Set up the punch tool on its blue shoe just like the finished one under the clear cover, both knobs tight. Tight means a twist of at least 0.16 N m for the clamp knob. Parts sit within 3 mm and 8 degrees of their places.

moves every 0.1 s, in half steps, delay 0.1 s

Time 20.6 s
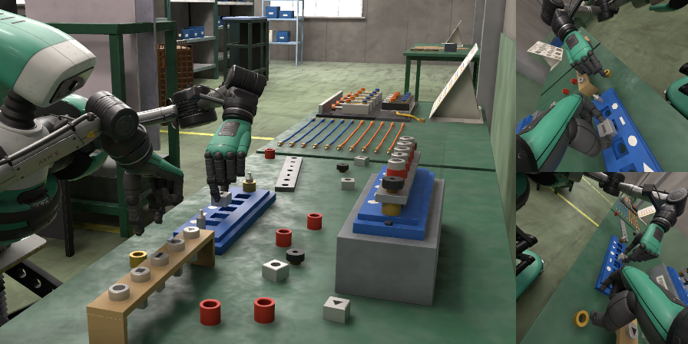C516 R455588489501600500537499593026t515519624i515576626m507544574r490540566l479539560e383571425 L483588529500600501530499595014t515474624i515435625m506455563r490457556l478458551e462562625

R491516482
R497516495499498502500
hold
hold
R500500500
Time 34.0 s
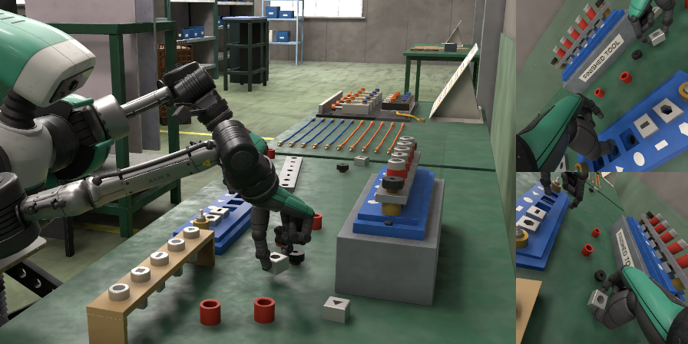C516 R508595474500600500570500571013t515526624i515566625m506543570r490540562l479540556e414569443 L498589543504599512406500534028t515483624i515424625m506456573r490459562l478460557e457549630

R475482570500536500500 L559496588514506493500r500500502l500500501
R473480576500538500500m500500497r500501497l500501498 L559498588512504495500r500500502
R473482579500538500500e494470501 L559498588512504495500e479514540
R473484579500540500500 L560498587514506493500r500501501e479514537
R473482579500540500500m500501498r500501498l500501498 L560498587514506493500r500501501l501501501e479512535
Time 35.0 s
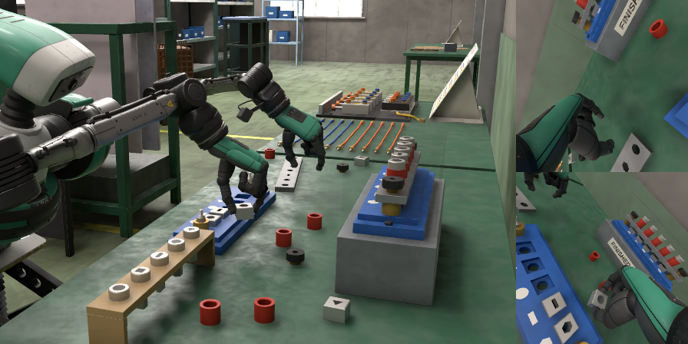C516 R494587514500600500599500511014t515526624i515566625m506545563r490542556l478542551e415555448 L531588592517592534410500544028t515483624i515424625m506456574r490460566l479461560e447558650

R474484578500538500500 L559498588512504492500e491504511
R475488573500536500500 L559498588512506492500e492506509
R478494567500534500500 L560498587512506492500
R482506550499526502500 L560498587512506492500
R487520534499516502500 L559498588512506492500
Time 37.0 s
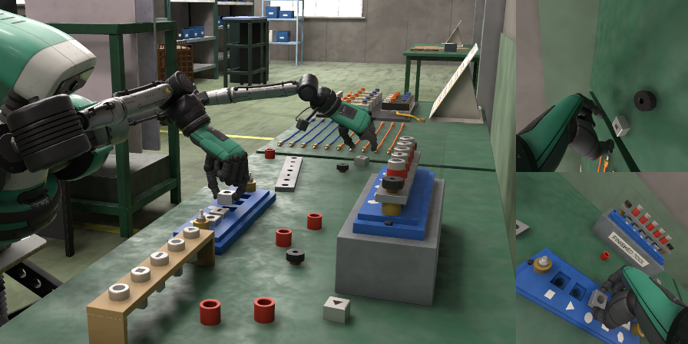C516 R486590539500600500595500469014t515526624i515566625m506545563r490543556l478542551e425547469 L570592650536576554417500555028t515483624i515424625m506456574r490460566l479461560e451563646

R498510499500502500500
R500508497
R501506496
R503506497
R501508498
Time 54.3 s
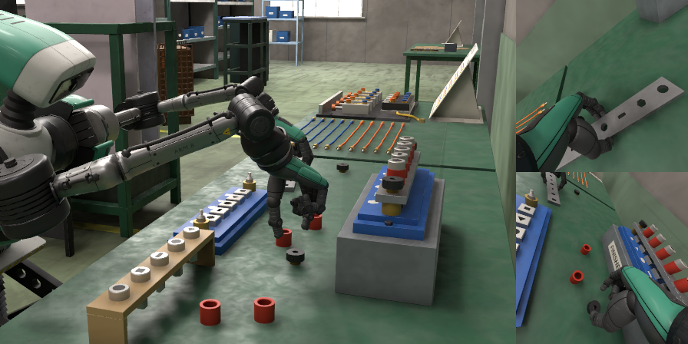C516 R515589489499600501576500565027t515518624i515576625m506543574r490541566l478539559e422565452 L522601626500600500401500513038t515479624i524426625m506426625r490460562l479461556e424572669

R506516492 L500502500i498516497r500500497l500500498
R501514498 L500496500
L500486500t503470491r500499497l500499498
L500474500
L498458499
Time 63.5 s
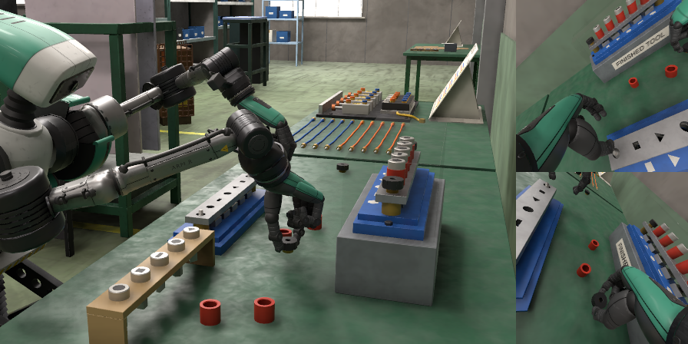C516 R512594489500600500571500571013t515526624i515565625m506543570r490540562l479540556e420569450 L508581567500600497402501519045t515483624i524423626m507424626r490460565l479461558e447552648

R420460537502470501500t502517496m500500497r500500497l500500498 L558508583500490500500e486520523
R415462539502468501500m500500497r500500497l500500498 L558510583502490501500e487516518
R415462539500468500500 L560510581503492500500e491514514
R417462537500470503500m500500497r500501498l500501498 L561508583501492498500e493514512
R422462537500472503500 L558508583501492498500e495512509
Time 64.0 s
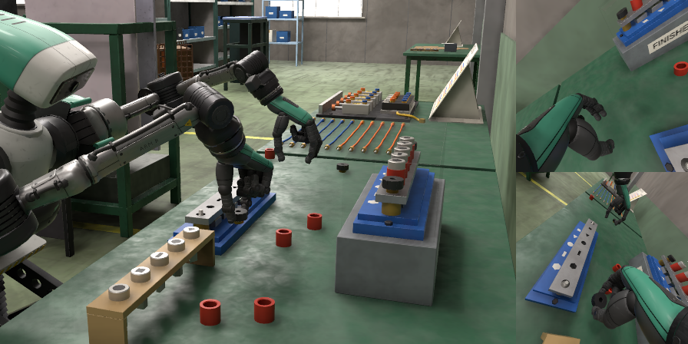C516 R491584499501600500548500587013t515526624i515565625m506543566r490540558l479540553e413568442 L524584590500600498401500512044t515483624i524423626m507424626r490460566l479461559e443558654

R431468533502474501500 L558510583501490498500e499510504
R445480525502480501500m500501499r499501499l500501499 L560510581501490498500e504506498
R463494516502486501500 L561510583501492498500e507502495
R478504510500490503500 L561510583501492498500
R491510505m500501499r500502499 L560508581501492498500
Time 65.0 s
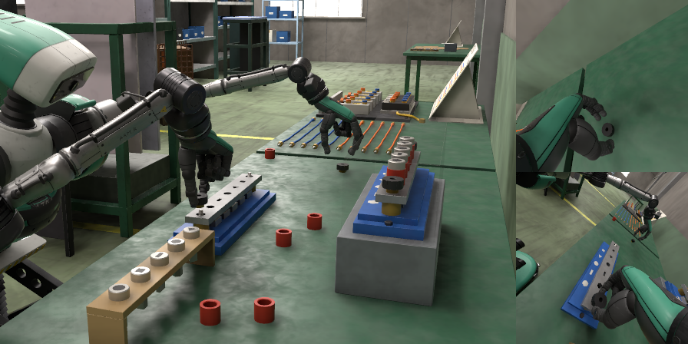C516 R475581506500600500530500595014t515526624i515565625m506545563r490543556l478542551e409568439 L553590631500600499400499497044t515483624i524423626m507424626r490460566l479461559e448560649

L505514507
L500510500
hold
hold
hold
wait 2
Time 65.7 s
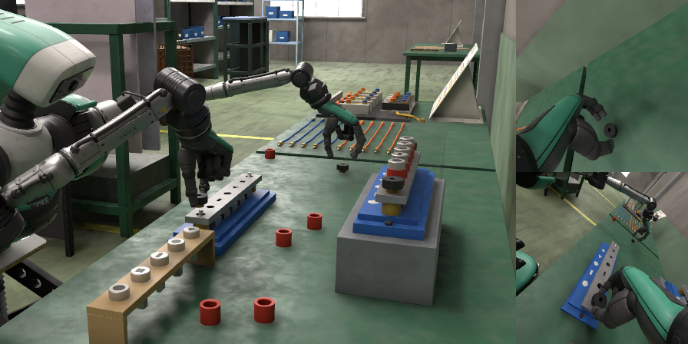C516 R475581506500600500530500595014t515526624i515565625m506545563r490543556l478542551e409568439 L555592633500600500400500496044t515483624i524423626m507424626r490460566l479461559e449561648

R500500500
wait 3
R499502502
R500504503
R500506503
R503506503
R503506503
R503506503
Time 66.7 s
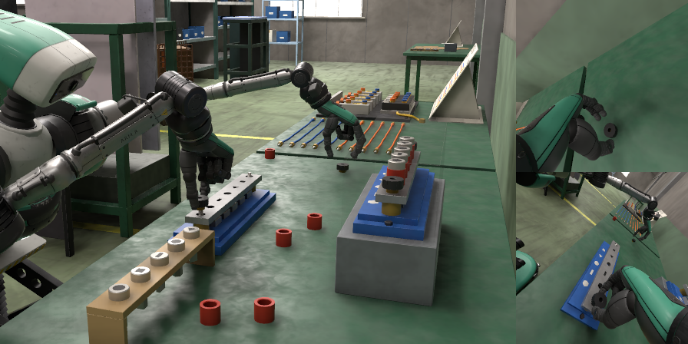C516 R476582506499600500530500595014t515526624i515565625m506545563r490543556l478542551e410569439 L555592633500600500400500496044t515483624i524423626m507424626r490460566l479461559e449561648

R502506501t501517495i503484496
R499506502
R499506502
R500500500
R502500501
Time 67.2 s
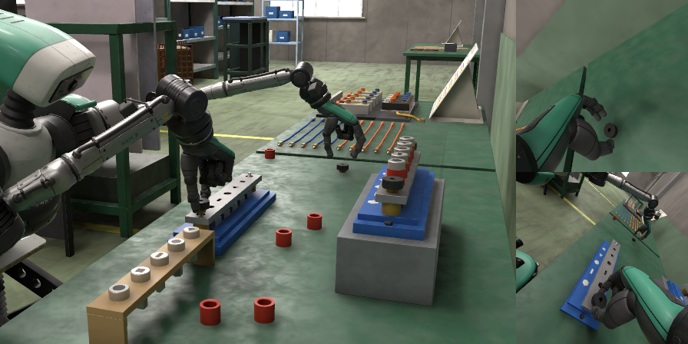C516 R476583506500600500531500595014t515526624i516565625m506545563r490543556l478542551e410569439 L555592633500600500400500496044t515483624i524423626m507424626r490460566l479461559e449561648

hold
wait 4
Lt500501500i500498500m500501499
Lt500508501i498491501m499513493
Ri501486495 Lt500518501i496481501m498526477
Lt500524499i494479499m499530459
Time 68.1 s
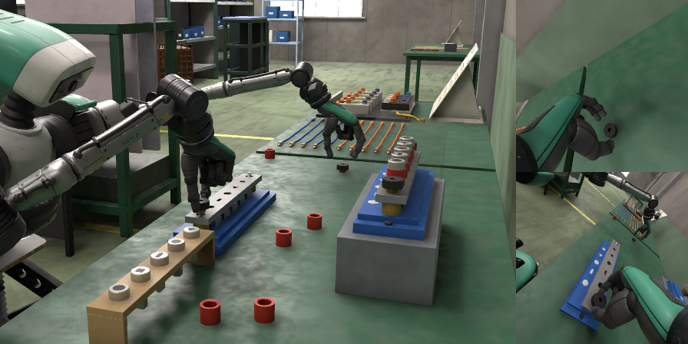C516 R476583506500600500531500595014t516526624i516565625m506545563r490543556l478542551e410569439 L555592633500600500400500496046t515485625i523420626m506427624r490460566l479461559e449561648

Lt500521498i494482497m501519462
Lt500513497i495489497m501507474
Lm501502491
Lm500500495
Lt500501500
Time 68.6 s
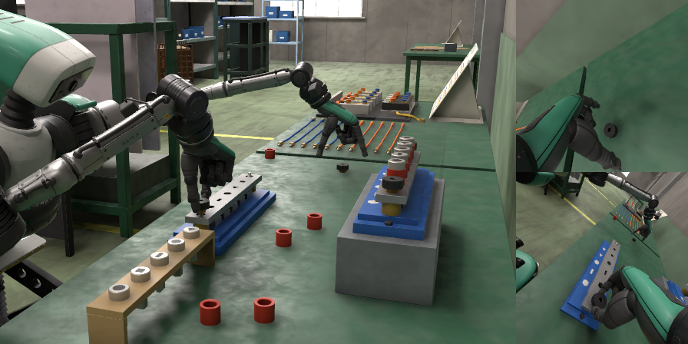C516 R476583506500600500530500595014t515526624i515565625m506545563r490543556l478542551e410569439 L555592633500600500400500496070t515511623i515394624m506457577r490460566l479461559e449561648

hold
Lm500500499
Lt500497501
Lt500489502i500506502
Lt500489501i500511502
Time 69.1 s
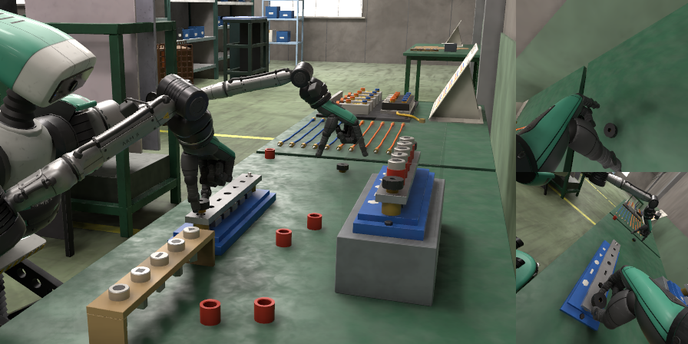C516 R476583506500600500530500595014t515526624i515565625m506545563r490543556l478542551e410569439 L555592633500600500400500496071t515512623i515394624m506457575r490460566l479461559e449561648

L500502500t500489500i500512501
Lt500490500i500511500
L500502500t500489500i500510500
L500502500t500487500i500511500
L500504500t500489500i500511500
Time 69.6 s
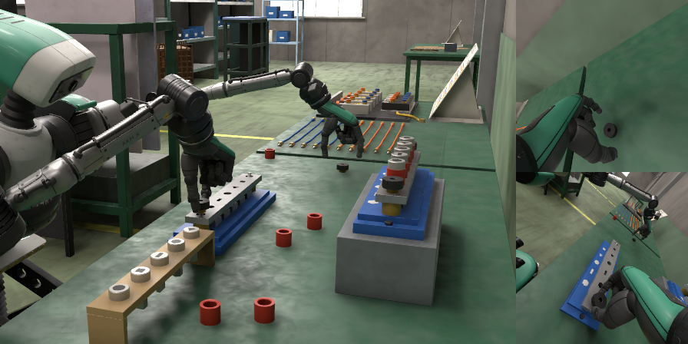C516 R476583506500600500530500595014t515526624i515565625m506545563r490543556l478542551e410569439 L555592633500600500400500496046t515494625i515411626m506457575r490460566l479461559e449561649

Lt500501500i500501500
L502502501t500495500i500504500m500500499r500500499
Lt500500499i500503500r499500500
L500502500t500497500i500505500r499500500
Lt500498500i500504500r500500501
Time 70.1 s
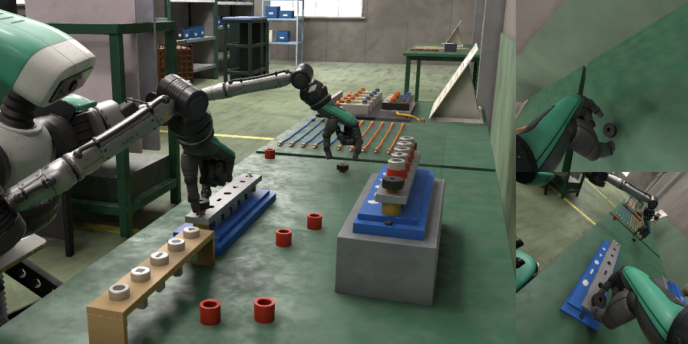C516 R476583506500600500530500595014t515526624i515565625m506545563r490543556l478542551e410569439 L555593633500600500400500496031t515485624i515421626m506457574r490460566l479461559e449562649

L499502502t501490499i501510498m500500498r500500498l501500498
L500502500t500498500i500503500m500500501r501500500l501500500
L500504500i500498500
Lr500500501l500500501
hold
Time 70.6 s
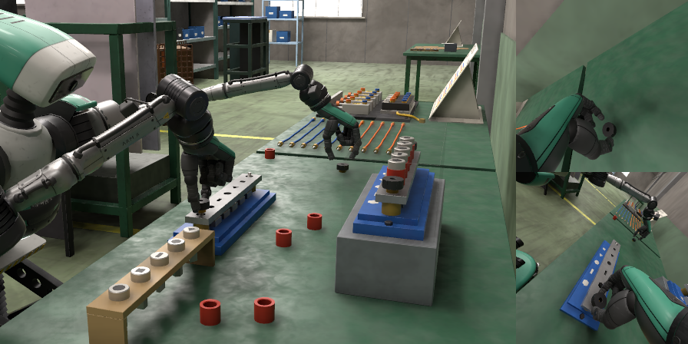C516 R476583506500600500530500595014t515526624i515565625m506545563r490543556l478542551e410569439 L555594633500600500400500496024t515481624i515426625m506457574r490460566l479461559e449562649

L500502500
hold
L500502500t500498500
L502508501t500497500i500502500
L502518504t500492499i500506499m500500498r500500499l500500499
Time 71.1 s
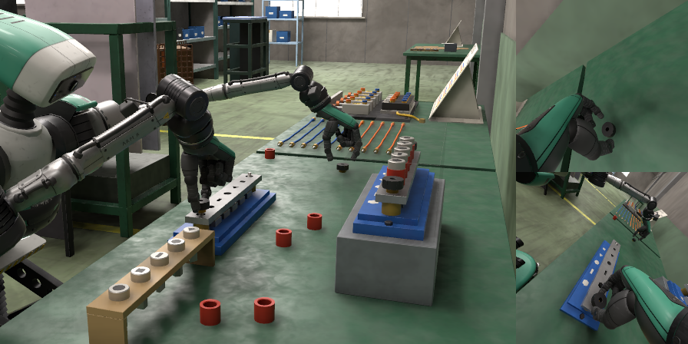C516 R476583506500600500530500595014t515526624i515565625m506545563r490543556l478542551e410569439 L555594633500600500400500496027t515482624i515424625m506457575r490460566l479461559e449562649

L502520504t500495500i500505500m500499500r500499500l501500500
L503520503t500496500i500509500r500500501l500500501
L503514503t500497500i500503500m500500501r500500501l500500501
Rt500518495i503486497 L502510501t500497500i500504500
Lt500499500i500504500
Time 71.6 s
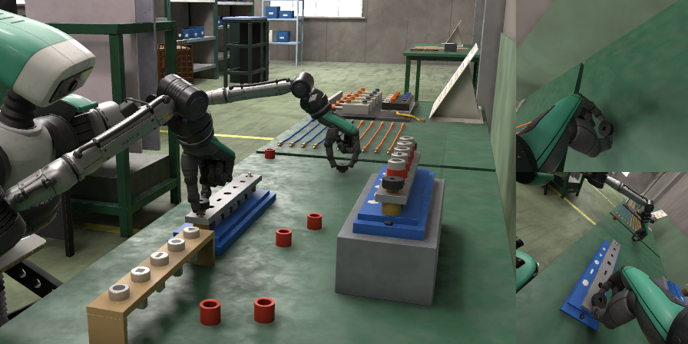C516 R476583506500600500530500595014t515526624i515565625m506545563r490543556l478542551e410569439 L555599634500600500400500496016t515475624i515432625m506456574r490460566l479461560e449564649

Lt500495499i500506499m500500499r500500499l501500499
Lt501489497i501511497m500500497r500500497l501500497
Li501511497
Rt500516495i500488496 L499494502t501488497i502512497m500500497r500500497l501500497
Rt500515496 L499484502t501488497m500500497r500500497l501500497
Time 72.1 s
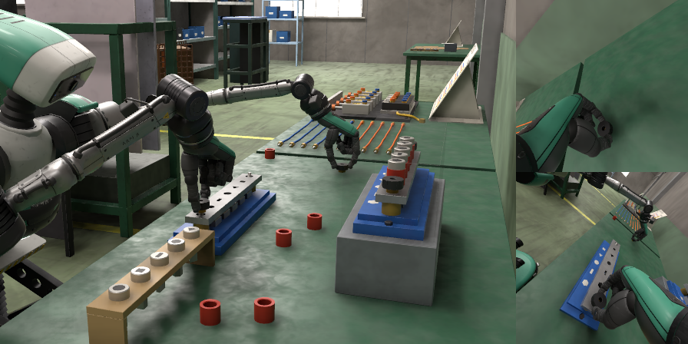C516 R476583506500600500531500595014t515526624i517565626m506545563r490543556l478542551e410569439 L555600633500600500400500496013t515474624i515434625m506457572r490460564l479461558e449564649

Ri501489497 L489476488i502512497m500500497r500500497
Rt501516496i502488497 L473476470502498501500t501487497i501513497m500500497r500500497l500500498
Rt501518495i502487496 L456478450502496501500m500500497r500500497l500500498
Ri502486496 L442480436500496500500t501485497i502514496m500500497l500500498
L433478428499494502500t501484496i502516495m500500497r500499497l500499498e477492525
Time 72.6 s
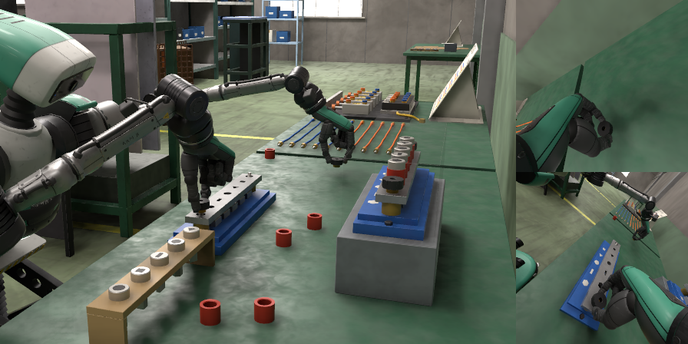C516 R476583506500600500530500595014t515526624i516565625m506545563r490543556l478542551e410569439 L550595628500600500400500494013t515473624i515434625m506456567r490460560l479461554e446563652

L429478425499494502500m500500497e480490515
L429476423500494503500m500499498l500499499e488490508
L431480424500494503500m500499498r499499499l500499499e493488502
Rt502519495 L432478422499494502500
L431478424500494503500
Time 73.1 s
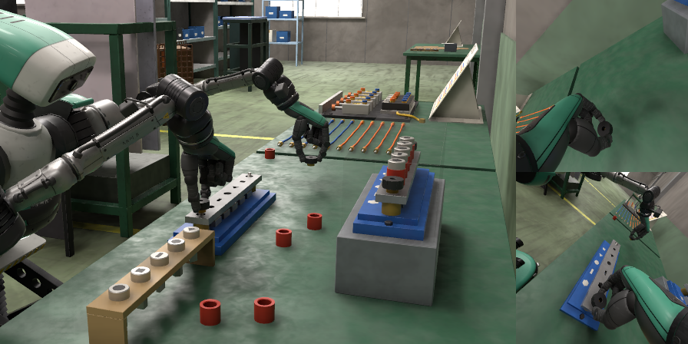C516 R476583506500600500531500595014t515526624i516565625m506545563r490543556l478542551e410569439 L532588607501600500401501489013t515473624i515434625m506456563r490459557l479459552e441561656

L431478424500496503500t501485496i503515496r500498499l500499499
L431478424500496503500
L431478424500494503500
L431478424500494503500e517468470
L432480425499494502500t501486496i501514495
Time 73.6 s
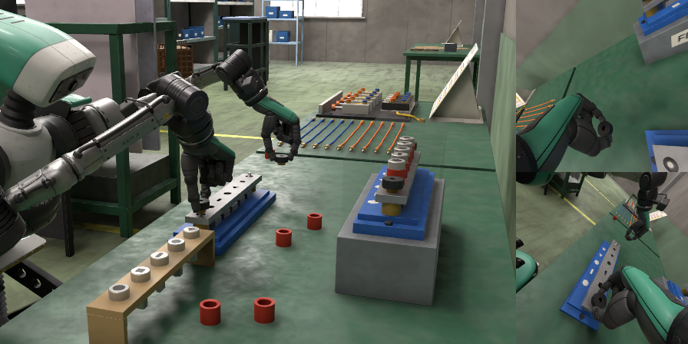C516 R476583506500600500530500595014t515526624i516565625m506545563r490543556l478542551e410569439 L513583587500600500401500484013t515473624i516434626m506455563r490457556l478458551e444557653

L437480429500494500500
L446488439502496501500
Rt502517495i501487496 L458496454500498503500t501484496i502515496
L473506473
L489514488i503516495
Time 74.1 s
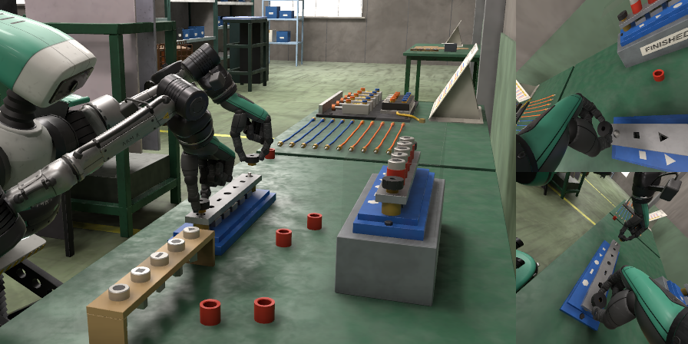C516 R476583506500600500530500595014t515526624i516565625m506545563r490543556l478542551e410569439 L498579570500600500402500479014t515473624i515434625m506455563r490457556l478458550e448550644

L497514497
hold
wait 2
Rt502519494
L503500500
L504500501
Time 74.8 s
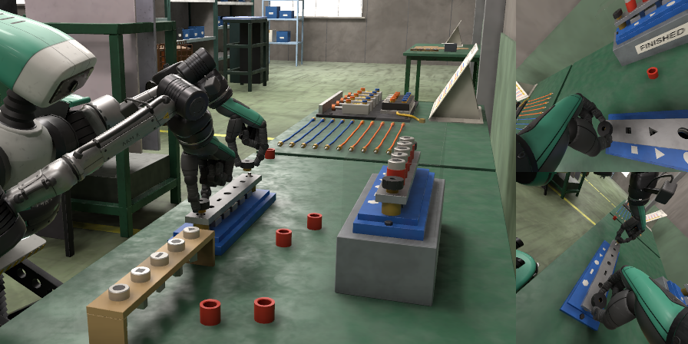C516 R476583506500600500530500595014t515526624i515565625m506545562r490543556l478542551e410569439 L496581568500600500402500479013t515473624i516434625m506455563r490457556l478458550e449550644

hold
hold
L500500500
L502502501
L503504503
L505506504
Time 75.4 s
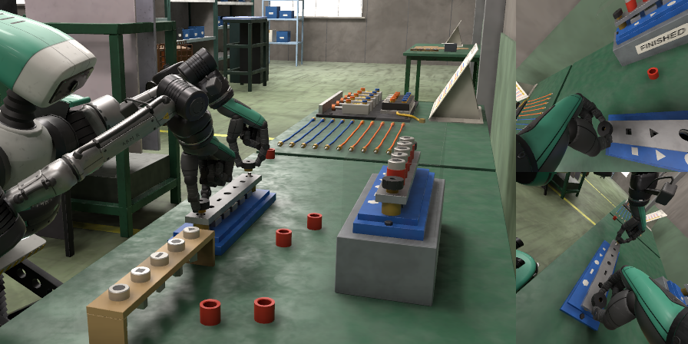C516 R476583506500600500530500595014t515526624i515565625m506545562r490543556l478542551e410569439 L497581568500600500402500479013t515473624i516434625m506455563r490457556l478458550e449551644

L505506504
L502508504
L502508504
L502508504e497496500
L502508501
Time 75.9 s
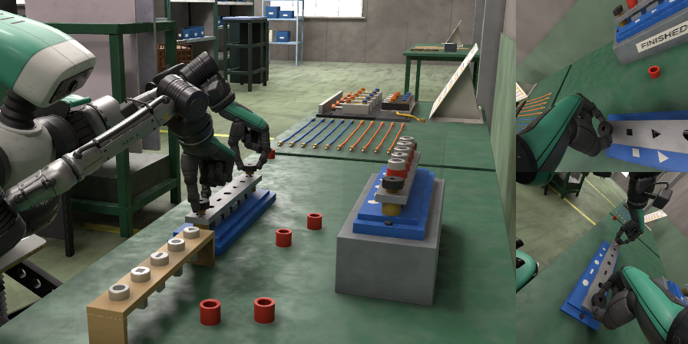C516 R476583506500600500530500595014t515526624i515565625m506545562r490543556l478542551e410569439 L498583569500600500402500480014t515474624i516435625m506455563r490457556l478458550e449552645

hold
L502506501
R502500501 L502500501
hold
hold
Rt501518495i502486496
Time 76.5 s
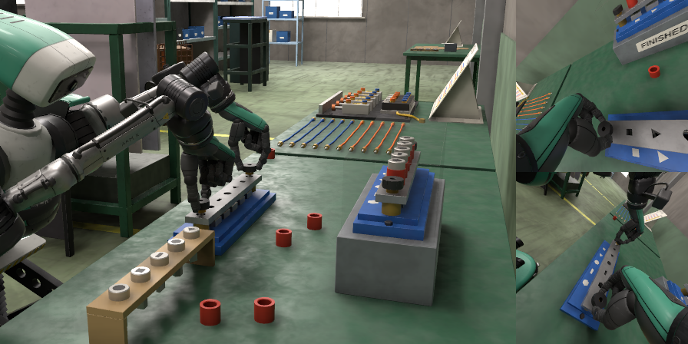C516 R476583506500600500530500595014t515526624i515565625m506545562r490543556l478542551e410569439 L498583569500600500402500479014t515474624i516435625m506455563r490457556l478458550e448551645

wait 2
R502500501500516500500t501517495i502487496 L502502501500526500500t502484495i501514496
R502500501500532500500t501515496i502488497 L502502501500554500500t502485496i501512497
R502500501500548500500t501513497i502490498 L500502503498582499500t501486496i501511497
R502500501500558500500 L500502503498600499500e464540553
R500500500498564499500t501512497 L502502501498608499500t499487497
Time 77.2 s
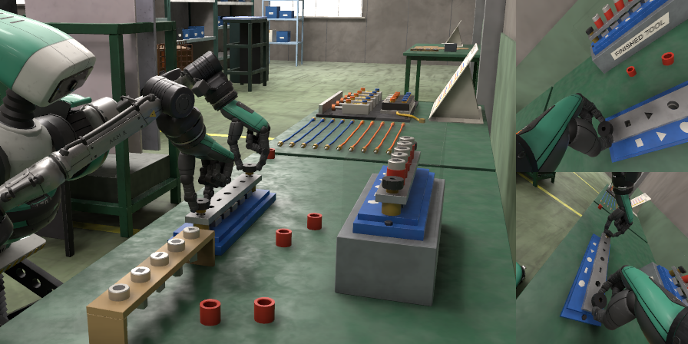C516 R476583506500600501555500584014t515526624i516565626m506545562r490543556l478542551e407569437 L498584569500600500403500524014t517474624i515435625m506455563r490457556l478458550e445556651

R500502500497564500500t502511498i501492498 L502500501497610500500
R502502501499564502500t502510498 L503500503497610500500
R500500500500564500500t503509498i500493498e493474499 L503500503497610500500t498487497i502512497e513508490
R500502500500564500500 L503500503498610499500
R500502500499562502500 L504498501498610499500
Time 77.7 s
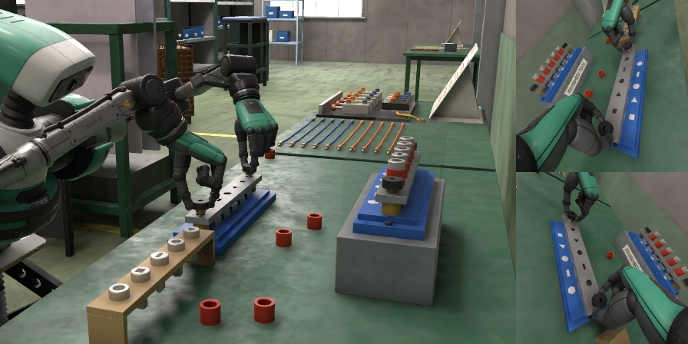C516 R476583506500600501592500539014t514526624i515566626m506545562r490543556l478542551e402563435 L497584569499600501468499595014t518473624i515434625m506455563r490457556l478458550e443562655

R502500501499562502500t502510498i501491498 L504498501497610500500
R500500500497562500500t502508498i501493498 L504500501497608500500t497491498i501509498e553496430
R500500500498554499500t500503500i500498500 L504500501497592500500t499497499i501503499
R500500500500536500500t500499500i500501500 L504500501499566502500t500501500i500500499
R500502500499496502500t500499500i500501500 L503500500500516500500t499502500i500500499
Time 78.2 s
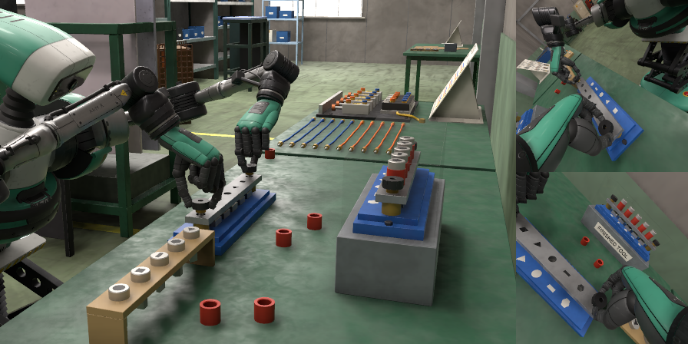C516 R476583506501600501599500487015t514526624i515567626m506545562r490543556l478542551e406557439 L497584569500600500556500583014t519473624i515432626m506455563r490457556l478458550e455562641

R502502501499454502500t500498500i500502500 L501500498500464500500t500503500i500500499
R499500502502420501500t500498500i500503500e473528473 L500498500502424501500t500503500i500499500e461496556
R499498502503400500500t500496500i500506500m500499502r500499501l500499501 L497498500502404501500t499505500i500496500m500500502r500501501l500501501
R498498499503392500500t500495500m500499506r500499502l500500503 L497498500500396500500t498504500i500496501m500501506r500501502l501503503
R500498500503392500500t501497500r500498506l500499504 L498500499500394500500t498503500r500502506l500501504
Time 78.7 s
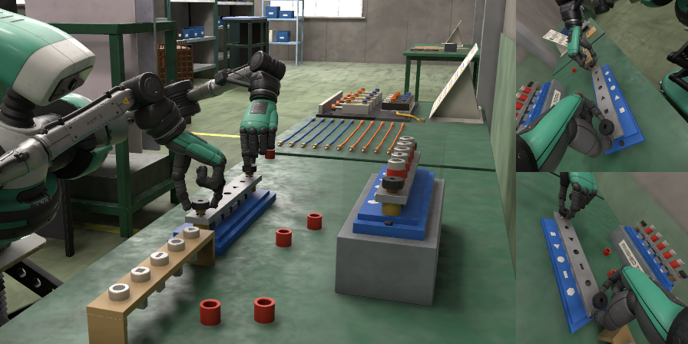C516 R476584507499600499590501544021t514522624i515572626m506544564r490543556l478542552e403562435 L498584569499600501508499600020t518477624i515429625m506456564r490458556l478459551e450562647

R503498500503390500500t501500501m500500506r500499504l501498506 L500500500500394500500t498501500m500500506r500501504l501501506
R501498498503390500500i500499500m500500506r500499507e544522529 L500500500498394499500m500500506l501501505e467488527
R500498500503390500500t500501500i500499500r500499505l500500502 L498500499500394497500m500500505r500502503l500500503
R499498502503390500500t500503500i500496500m500500504l500499502 L497498500501394498500t499497500i500504500m500500504r500501505l500501503
R500498503502390501500t500506500i500494500e564498570 L498500499502396501500t500495500i500506500l500500502
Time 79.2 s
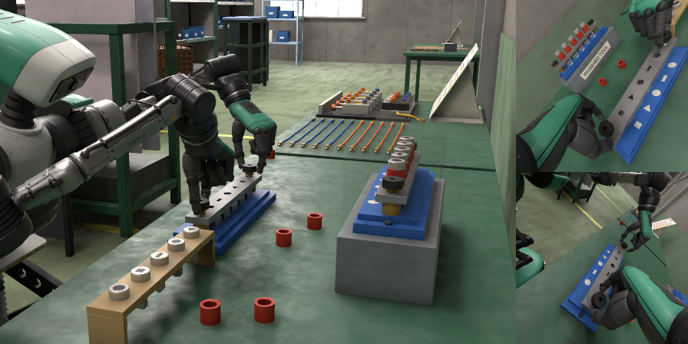C516 R476583506500600499510501600022t515521625i515573626m506544573r490540565l478540558e411569441 L498584569499600500422500562023t515479624i515426626m506457573r490460562l478460558e441560657

R502500501502394501500t500505500i500494500 L500500500501398498500i500506499
R500498500500410500500t500505500i500495500e549468567 L500498500501412498500t500496500i500505499
R499500502499436502500t500503499i500496499e527458546 L500500500503436500500t501494499i501506499m500500499e525468461
R500498500499488502500t500508498i501493498m500500498r500500498l501501499 L498498499503488500500t502485496i502514496m500500497r500499498l501500498
R500498500500540500500t500511497i501490497m500500497r500500497l501501497e476492467 L498498499503538500500t503476493i503521493r500500497
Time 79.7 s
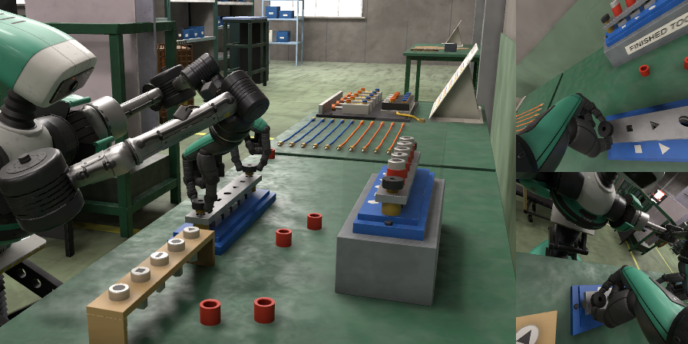C516 R476584507500600500438500578015t516525625i515567626m506544574r490540566l478539559e425564457 L498584569500600499400500493015t514476624i516435625m506456574r490460566l478461560e446553648

R498500499498578499500m500500497 L500498500500576500500t503478493i503519493m500500497l501500497
R498500499497598500500t501512497i501489497m500500497r500500497l501500497 L498498499500596500500t502478493i503519493m500500497r500500497
R498500499500608500500t502512497i502488497m500500497r500500497 L498498499498604499500t502479494i503518494m500500497r500500497l501500497
R500498500500610500500t503514497i502487497m500500497l500500498 L500498500497606500500t502481495i502518494m500500497r500500497
R497498500500610500500m500500497r500500497l500500498 L500496500497606500500i502517495m500500497r500500497l500500498e500514500
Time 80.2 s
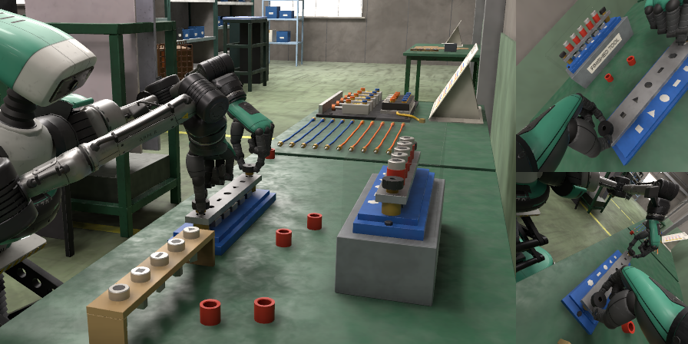C516 R477584506499600499513501599013t514526624i515566625m507544570r490540561l479540555e413564443 L498584569500600501424499565013t515474624i517436625m507456569r490460561l479461555e441560656

R497500500500610497500 L500496500497606500500t501482495i501516495m500500497r500499497l500500498
R497500500500610497500t504512497i502489497m500500497r500501497l500501498 L500496500498606499500t500484495i501515495m500500497l500500498
R499500502500610500500t504510498i501491498m500500497l500501498e472460493 L502496501500606500500t499485496i501514495m500500497r500499498l500499498
R499500502500610500500t504509498i501492498m500500497 L502496501499606502500t499487497i502513496e550492440
R497500503498608499500t503506499i500494499 L502496501499604502500t498491498i502510498
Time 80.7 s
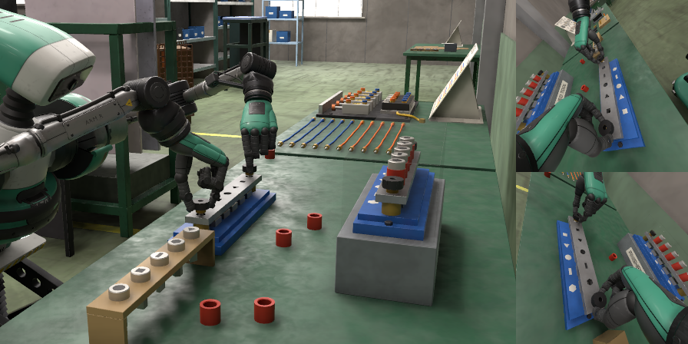C516 R476584506499600501591501542014t514526624i515566625m507544565r490541557l479541552e400558435 L498584569500600501511499599013t517474624i515435625m507456564r490459558l479460552e447562651

R497500503497592497500t501502500i501498500m500500501 L502496501500588500500t499497499i501504499m500500501
R500500503498566499500t500499500i501500500m500500502r500500501l500500501 L502496501500564500500t500501500i500501500r500500501l500501501
R500500503497514500500t500499500i501501500 L499496502502514501500t500503500i500500499
R500498503497462500500t500498500i500502500e489512488 L499498502502464501500t500503500i500500499
R497498503500422500500t501498500i500502500 L497498503502424501500t500504500i500499499e460496560
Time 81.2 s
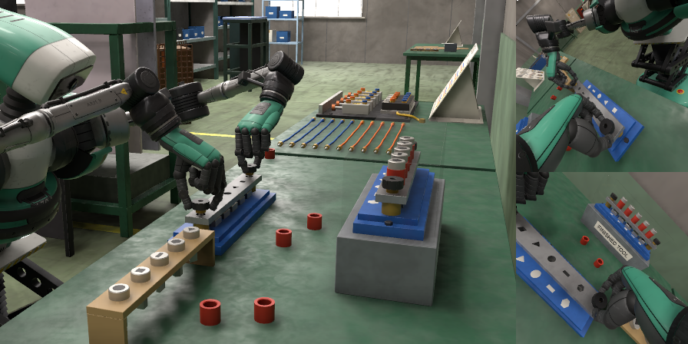C516 R476584506500600500600500494017t513524624i516568626m507544566r490541558l478541553e403550439 L498584569500600500555500583016t517475624i515431625m507456565r491459558l478461553e456562638

R497498500502400501500t501495500i500505500m500500501r500500501l500499501 L496500502502402501500t500504500i500498500
R500498497503392500500t501497500m500500504r500500503l501499504 L497498500502394501500i500498500
R501500498503392500500t501498500m500500506r500500504 L497502500499394502500i500498500m500500501
R503500500503392500500t501500500i499501500m499500506l500500503e532536511 L498500499500394500500t499501500i500498500m500500505r500500503l500500503
R502500501503390500500l500500503 L498500499500394500500m500500506r500500504
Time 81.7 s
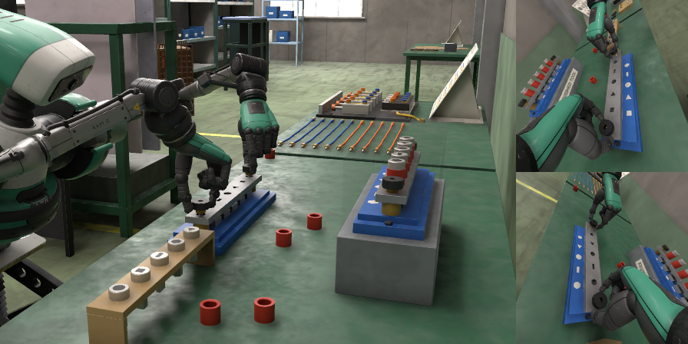C516 R476584506499600499565501576023t514520624i516573626m507544571r491541562l479540556e401560435 L498584569500600501469499595022t517479624i515429625m507456565r491459558l478461553e445562653

R500498500503390500500m500500502r500500502l500500502 L498500499500394500500m500500506l501501503e483484511
R500498500502390501500t501504500i500496500m500500502r500500504l500499502 L500500500500394500500t499498500i500501500m500500505r499500506l501500504
R500500500500390500500t500506500i500493500m500500501e570502569 L500500500501394498500t499496500i500503500
R500500500500394500500 L500500500501396498500
R499498502500410500500t500505500 L498498499501412498500t500496500i500504500r500500501l500500501
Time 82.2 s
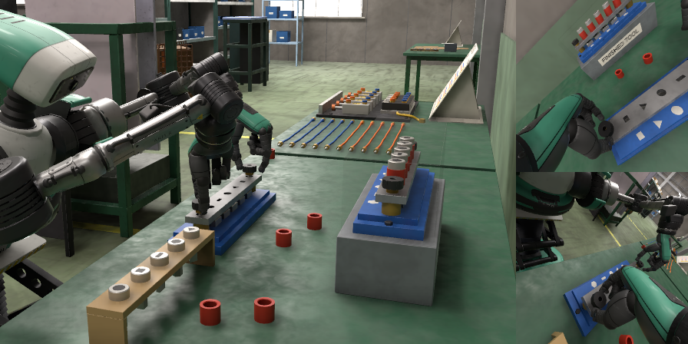C516 R477584506501600500470500595016t515524624i515568626m506544574r491541566l478539559e417565447 L498584569499600499404499528020t515478624i515429625m507457574r490460566l479461559e442557654

R499500502499430502500t501504499i501494498r499500500 L498500499503432500500t500502500i500503500
R500500500499460502500t501509498i502489497m500500497r499500497l501501498 L500500500503462500500i500504500e514476470
Rt500511497i502488497l501501497e507490514 L500500500503486500500t501497500i501501500
R497498500497498500500t499509498i501490498m500500497r500500497 Lt501486498i501510498m500500498r500500498l500500498
Rt499505499i501493499m500500497r500500497l501500498 Lt502476494i503519494m500500497r500500497l501500497
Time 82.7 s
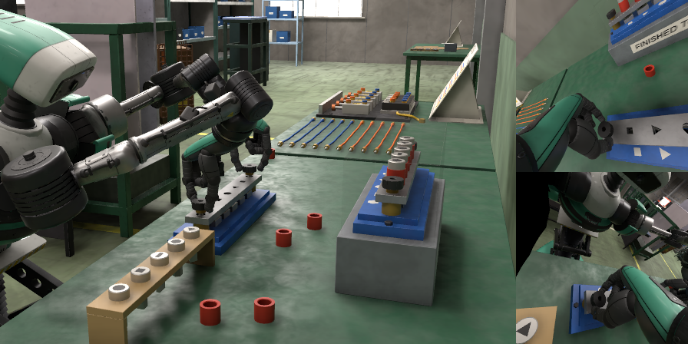C516 R477584507500600500433500575013t516526624i516566625m506544572r490541564l479540557e426564459 L498584569500600500401500487018t515478624i516433625m507457574r490460566l479461559e447551647

Rt499504499i500495499m500500497l500500498 Lt503471490i504524490m500500497r500500497
R500498500500504500500t500505499m500500497r500500497l500500498 L500500500500504500500t503478493i503518493m500500497r500500497l501499497
R500498500500526500500t500504499i500496499m500500497l500501498 L500498500500526500500t502477494i502518494m500500497r500500497
R500500500500554500500r500501498 L501498498500552500500m500500497r500500497l500500498
R498500499500580500500m500500499l500501500 L500498500499578502500t502478494m500500497r500500497l500500498
